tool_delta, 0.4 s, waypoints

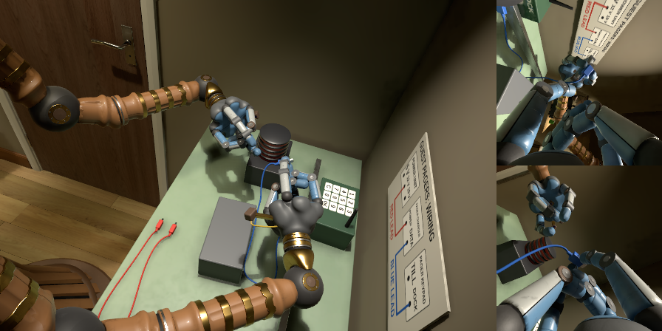R 170 578 565, -7 -18 98, 90 -44 -2, 0, tips 0 34 114, 15 0 180, 0 -8 139, -17 0 181. L 89 592 644, 51 -1 -86, 76 -46 46, 0, tips 0 -35 115, 22 0 179, 0 7 139, -22 0 179. Base. Camera 832, 9 72 69, 99 -13 0

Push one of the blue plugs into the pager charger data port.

R502502499498503504500t500499505i489500495m500494491r512500494 L499504505500500501500t500502504i500500500m500506491r500500500 B500500500
